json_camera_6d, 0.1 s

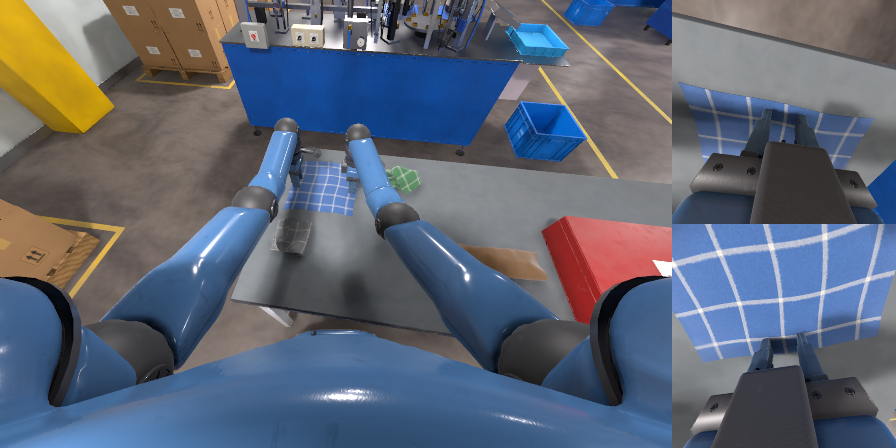R 66 -149 876, 0 53 85, 13 -84 53, 36. L -153 -175 893, 0 53 85, 13 -84 52, 35. Base. Head 0 58. Camera 1482, 0 -53 -85
{"right": {"position": [0.066, -0.149, 0.876], "rotation": [-0.991, -0.115, 0.067, 0.133, -0.840, 0.526], "gripper": 0.036}, "left": {"position": [-0.153, -0.175, 0.893], "rotation": [-0.991, -0.111, 0.069, 0.131, -0.841, 0.525], "gripper": 0.035}, "base": [0.000, 0.000, 0.000], "head": [-0.001, 1.013]}

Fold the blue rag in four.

{"right": {"position": [0.066, -0.147, 0.879], "rotation": [-0.991, -0.115, 0.067, 0.133, -0.840, 0.526], "gripper": 0.036}, "left": {"position": [-0.153, -0.173, 0.896], "rotation": [-0.991, -0.111, 0.069, 0.131, -0.841, 0.524], "gripper": 0.035}, "base": [0.000, 0.000, 0.000], "head": [0.000, 1.013]}
